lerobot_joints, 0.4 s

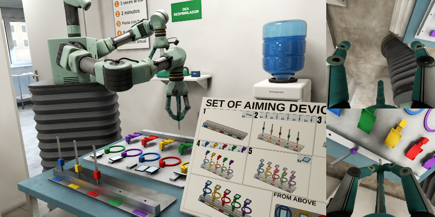R joints 70 54 -66 104 -143 123 45, 482 -320 120, 0 0 -100, -76 65 0, 12, tips 0 -13 145, 12 6 146, -13 7 146. L joints 110 23 -89 102 -109 116 -49, 449 64 307, 0 0 -100, 0 -100 0, 142, tips 0 82 147, 71 -41 147, -71 -41 147. Torso joints 426. Base. Camera 366 -1468 407, 5 98 -21, 100 -6 -6
{"right_j1.pos": 69.6, "right_j2.pos": 54.4, "right_j3.pos": -66.4, "right_j4.pos": 104.1, "right_j5.pos": -143.1, "right_j6.pos": 123.2, "right_j7.pos": 44.5, "right_grip.pos": 8, "right_thumb_x.pos": 0.0, "right_thumb_y.pos": -13.1, "right_thumb_z.pos": 145.4, "right_index_x.pos": 12.4, "right_index_y.pos": 6.0, "right_index_z.pos": 145.7, "right_middle_x.pos": -13.0, "right_middle_y.pos": 7.1, "right_middle_z.pos": 145.6, "left_j1.pos": 110.5, "left_j2.pos": 22.9, "left_j3.pos": -89.1, "left_j4.pos": 101.8, "left_j5.pos": -108.6, "left_j6.pos": 116.3, "left_j7.pos": -48.9, "left_grip.pos": 100, "left_thumb_x.pos": 0.0, "left_thumb_y.pos": 82.0, "left_thumb_z.pos": 146.6, "left_index_x.pos": 71.1, "left_index_y.pos": -41.0, "left_index_z.pos": 146.5, "left_middle_x.pos": -71.1, "left_middle_y.pos": -41.0, "left_middle_z.pos": 146.5, "t1.pos": 425.6, "forward.pos": 0.0, "left.pos": 0.0, "turn_left.pos": 0.0}

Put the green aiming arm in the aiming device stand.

{"right_j1.pos": 66.3, "right_j2.pos": 69.3, "right_j3.pos": -63.9, "right_j4.pos": 107.0, "right_j5.pos": -137.0, "right_j6.pos": 118.2, "right_j7.pos": 36.5, "right_grip.pos": 0, "right_thumb_x.pos": 0.0, "right_thumb_y.pos": -7.1, "right_thumb_z.pos": 142.7, "right_index_x.pos": 2.6, "right_index_y.pos": 1.4, "right_index_z.pos": 140.8, "right_middle_x.pos": -2.6, "right_middle_y.pos": 2.4, "right_middle_z.pos": 140.8, "left_j1.pos": 110.5, "left_j2.pos": 22.9, "left_j3.pos": -89.1, "left_j4.pos": 101.8, "left_j5.pos": -108.6, "left_j6.pos": 116.3, "left_j7.pos": -49.0, "left_grip.pos": 100, "left_thumb_x.pos": 0.0, "left_thumb_y.pos": 82.0, "left_thumb_z.pos": 146.6, "left_index_x.pos": 71.1, "left_index_y.pos": -41.1, "left_index_z.pos": 146.5, "left_middle_x.pos": -71.1, "left_middle_y.pos": -41.0, "left_middle_z.pos": 146.5, "t1.pos": 425.6, "forward.pos": 0.0, "left.pos": 0.0, "turn_left.pos": 0.0}
